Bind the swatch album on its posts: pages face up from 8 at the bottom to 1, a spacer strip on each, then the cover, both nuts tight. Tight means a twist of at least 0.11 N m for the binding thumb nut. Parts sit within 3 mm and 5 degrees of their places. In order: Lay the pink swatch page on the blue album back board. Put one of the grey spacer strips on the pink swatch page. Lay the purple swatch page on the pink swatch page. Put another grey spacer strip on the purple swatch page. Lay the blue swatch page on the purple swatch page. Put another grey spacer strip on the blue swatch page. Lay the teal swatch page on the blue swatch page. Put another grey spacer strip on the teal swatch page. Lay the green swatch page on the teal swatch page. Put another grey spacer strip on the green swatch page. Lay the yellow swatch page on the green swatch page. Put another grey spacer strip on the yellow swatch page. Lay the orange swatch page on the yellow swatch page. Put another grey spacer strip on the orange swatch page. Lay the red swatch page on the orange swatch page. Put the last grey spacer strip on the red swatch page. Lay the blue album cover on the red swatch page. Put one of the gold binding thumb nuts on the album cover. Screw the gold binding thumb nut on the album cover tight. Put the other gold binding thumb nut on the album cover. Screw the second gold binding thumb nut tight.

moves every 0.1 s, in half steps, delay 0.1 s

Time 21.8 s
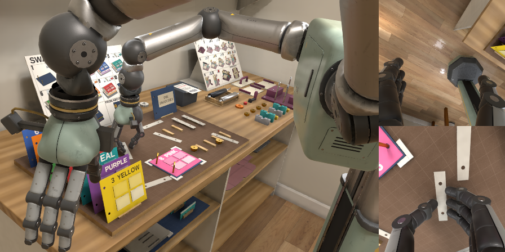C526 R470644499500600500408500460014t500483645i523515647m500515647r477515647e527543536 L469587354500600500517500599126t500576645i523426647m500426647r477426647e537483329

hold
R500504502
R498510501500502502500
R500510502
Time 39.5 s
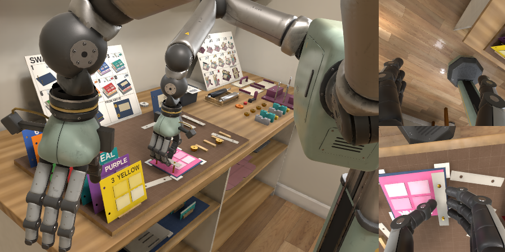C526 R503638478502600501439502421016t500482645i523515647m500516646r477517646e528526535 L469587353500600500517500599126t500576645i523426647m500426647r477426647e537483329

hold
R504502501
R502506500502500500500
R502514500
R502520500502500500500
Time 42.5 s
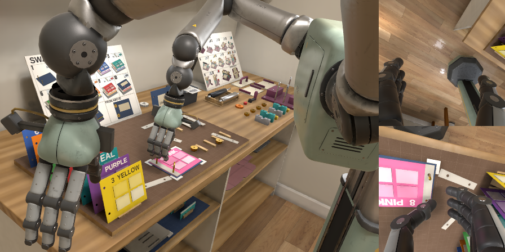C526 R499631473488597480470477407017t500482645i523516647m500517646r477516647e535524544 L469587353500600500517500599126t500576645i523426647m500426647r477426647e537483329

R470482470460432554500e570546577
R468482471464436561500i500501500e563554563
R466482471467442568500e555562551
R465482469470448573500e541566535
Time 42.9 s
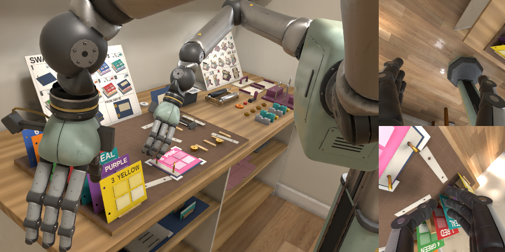C526 R491627466470577444532453418016t500483645i523515646m500516646r477516647e549533560 L469586354500600500517500599126t500576645i523426647m500426647r477426647e537484329

R468488470474456572500e526574519 Le495504505
R471496468481468559500e509574504
R475508469487480542500
R484512473493492521500
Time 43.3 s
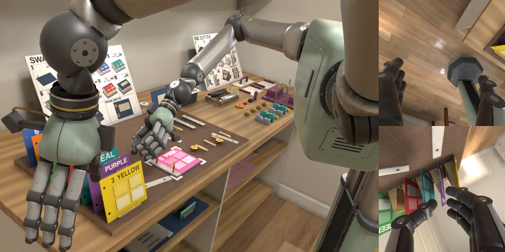C526 R483624458459549423573467440016t500483645i523516646m500516646r477516647e554547565 L469586354500600500517500599126t500576645i523426647m500426647r477426647e537484329

R493510480496498507500
R497504489
hold
R504500501
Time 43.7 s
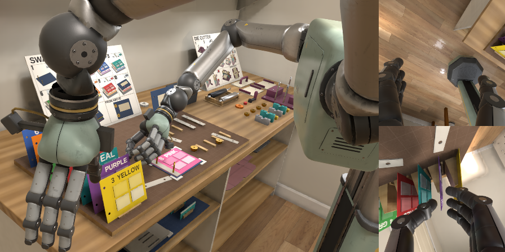C526 R481626455458545421576470443016t500483645i523516646m500516646r477516647e552552563 L469587354500600500517500599126t500576645i523426647m500426647r477426647e537484329

hold
hold
R499502496
R494504490
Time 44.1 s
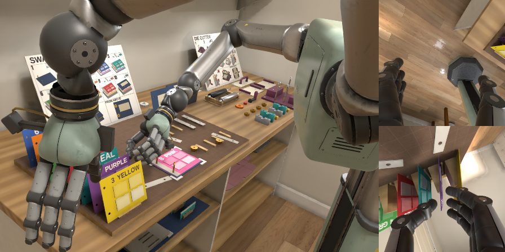C526 R481626455458545421576470443016t500483645i523516646m500516646r477516647e552552563 L469586354500600500517500599126t500576645i523426647m500426647r477426647e537484329

R492508484498500500500
R489512477499500498500t500502500i500499500m500499500r500498500
R489512477i500500501m500499500r500499500
R491510479t500506498i500497499m500497499r500497499
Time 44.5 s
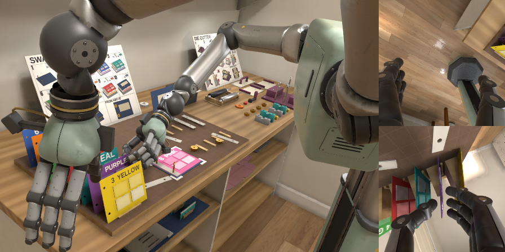C526 R479629450459545420576469443015t500483645i523515646m500516646r477515647e548554560 L469586354500600500517500599126t500576645i523426647m500426647r477426647e537484329

R495506486t500502500i500498500m500498500r500498500
R498502493t500504499
Rt500500501m500500501
Rt500503500i500497500m500497500r500497500
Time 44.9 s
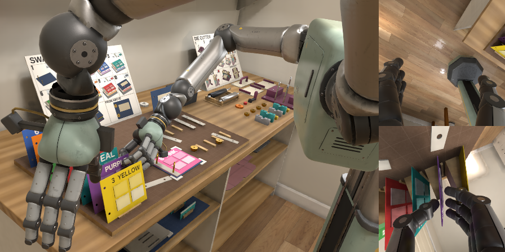C526 R477630448459545421576469443009t500487644i523514646m500514646r477513646e546556557 L469587354500600500517500599126t500576645i523426647m500426647r477426647e537484329

Rt500503501i500495500m500495500r500495500
Rt500504500m500495500
Rt500504500i500495500m500495500r500495500
Rt500505500i500495500m500495500r500495500
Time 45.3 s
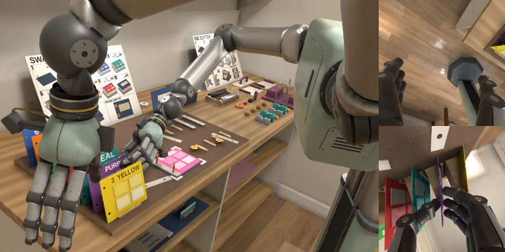C526 R477630448459545421576469443002t500490645i523509647m500510647r477509647e546556557 L469586354500600500517500599126t500576645i523426647m500426647r477426647e537484329

Rt500499500i500498500m500499500
Rt500505498i500498499m500497499r500498499
Rt500511494i500495497m500495497r500496497
Rt500516492i500493496m500493496r500495496
Rt500514493
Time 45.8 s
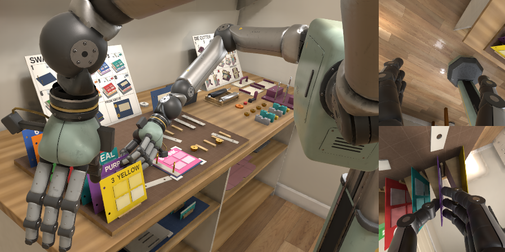C526 R477630448459545421576469443000t500491645i523508647m500508647r477506646e546556557 L469586354500600500517500599126t500576645i523426647m500426647r477426647e537484329

Rt500514493i500493497m500492497r500494497
Rr500493498
hold
R503492505
R505484514
R516476535
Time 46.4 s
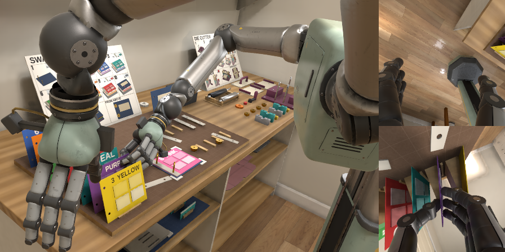C526 R477630448459545421576468443000t500492644i523508646m500508646r477506646e546556558 L469587354500600500517500599126t500576645i523426647m500426647r477426647e537484329

R529468557e546468540
R546464579e569462552
R556462596498500500500e593468558
R560468597492500492500e604480555
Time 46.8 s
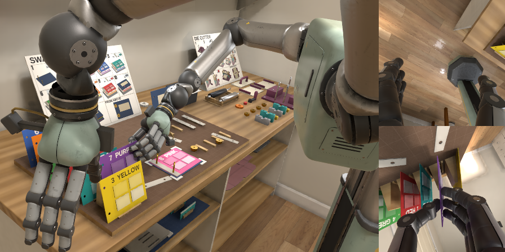C526 R483624459459545421576469443000t500492644i523508646m500508646r477506646e556550566 L469586353500600500517500599126t500576645i523426647m500426647r477426647e537483329

R558478589482502479500e591488539
R554494581468506461500
R552508575456508444500
R549518568450506434500
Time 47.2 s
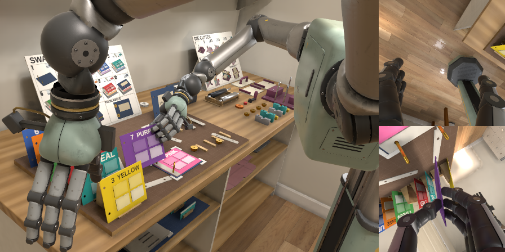C526 R496619480463540416568449446000t500492644i523508646m500508647r477506646e577547576 L470586354500600500517500599126t500576645i523426647m500426647r477426647e537484329

R549522570449504432500
R549522570451502430500
R549520568454500429500
R544520556462496439500
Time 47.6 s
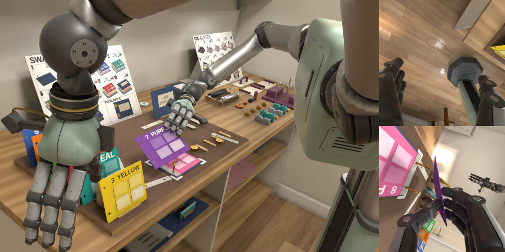C526 R507623495476522405527408472000t500492644i523508646m500508647r477506646e585553577 L469586354500600500517500599126t500576645i523426647m500426647r477426647e537484329

R536522546469496449500
R522518526481496467500
R512512509490498483500
R506504501
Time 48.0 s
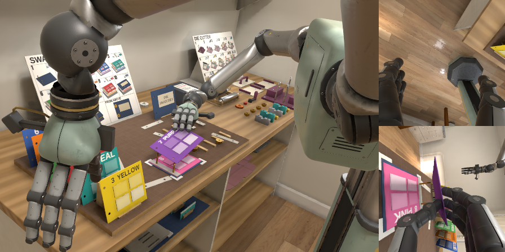C526 R514627505484508402490401494000t500492644i523508646m500508647r477506646e586559576 L469586354500600500517500599126t500576645i523426647m500426647r477426647e537484329

hold
hold
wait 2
R500498498
R499498496
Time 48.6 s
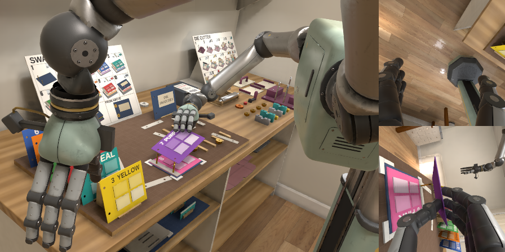C526 R515628506484506401488401496000t500492644i523508646m500508647r477506646e586560576 L469586354500600500517500599126t500576645i523426647m500426647r477426647e537484329

hold
hold
hold
R502500499498500500500
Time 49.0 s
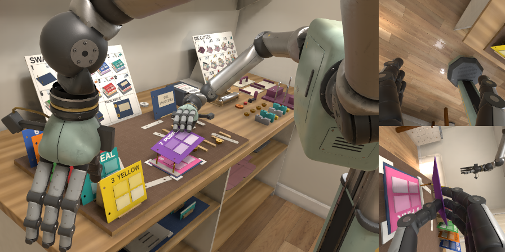C526 R514628505484506401488401496000t500492644i523508646m500508647r477506646e586560576 L469586354500600500517500599126t500576645i523426647m500426647r477426647e537484329

R504502499496500501500t500512495m500491496r500493497
R504508499494500501500
R502512499494500501500
R502514499494500501500
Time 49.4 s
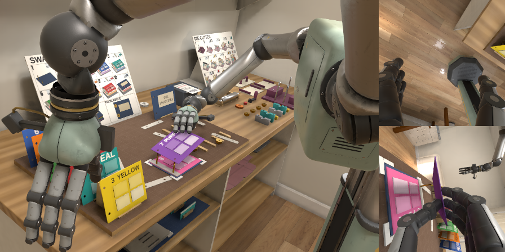C526 R515629505484503401488401499000t500492644i523508646m500508647r477506646e586563575 L469586354500600500517500599126t500576645i523426647m500426647r477426647e537484329

R504512499
R504512499
R502508499
R502506499
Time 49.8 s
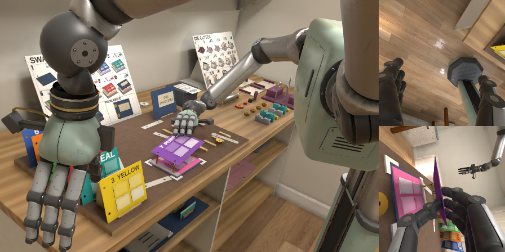C526 R515632505484500401488401501000t500492644i523508646m500508647r477506646e585566574 L469586354500600500517500599126t500576645i523426647m500426647r477426647e537484329

hold
R502500499
hold
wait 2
R500498498504500499500
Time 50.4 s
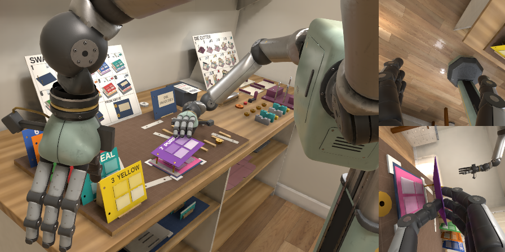C526 R515633505484500401488401501000t500492644i523508646m500508647r477506646e584567574 L469586354500600500517500599126t500576645i523426647m500426647r477426647e537484329

R500500498511498499500
R500502500519496497500e482456508
R500502500526496496500t500509496i500495498m500493497r500495498
R500508500528496495500t500503498i500498499m500498499r500498499
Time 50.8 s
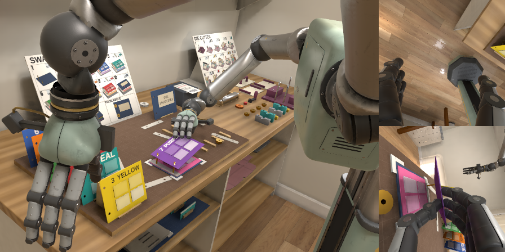C526 R515633505486509401487401493000t500492644i523508646m500508647r477506646e583562575 L469586354500600500517500599126t500576645i523426647m500426647r477426647e537484329

R502514499526496494500t500500499i500501500m500501500r500501500
R500514498520498495500t500499500
R500512498516498496500i500501500m500501500r500501500e492492500
R500508498517498496500t500499500i500501500m500501500r500501500e502490500
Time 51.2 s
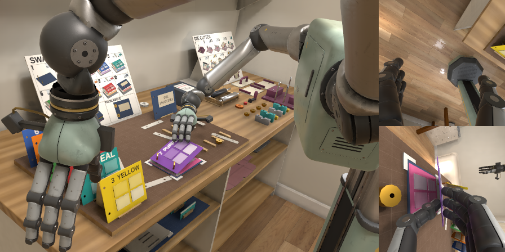C526 R515637505488527404483405476001t500490645i523509646m500509647r477508647e580554576 L469586354500600500517500599126t500576645i523426647m500426647r477426647e537484329

R502504500524496496500t500498500i500503500m500503500r500503500e500486502
R502500499532494496500t500493500i500506500m500506500r500507500
R502500499538494495500
R505498503541494494500r500505500e500480502
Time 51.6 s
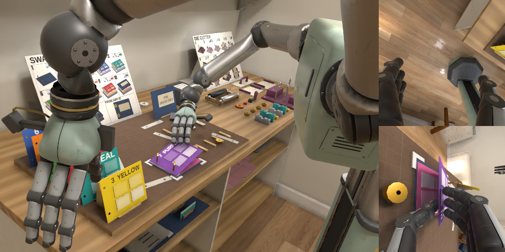C526 R515639505492543410481411459006t500488645i523512646m500512647r477510647e581551576 L469586354500600500517500599126t500576645i523426647m500426647r477426647e537484329

R508500508539494493500
R515498516532494494500
R515494524528496495500
R503496536534500494500
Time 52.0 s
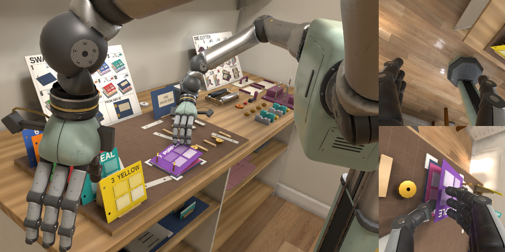C526 R517639507498567425480427435015t500483645i523515646m500516647r477515647e581546577 L469586354500600500517500599126t500576645i523426647m500426647r477426647e537484329

R487496544543504494500
R466494553553508493500
R451494558564512491500
R443494556565514494500e410458465
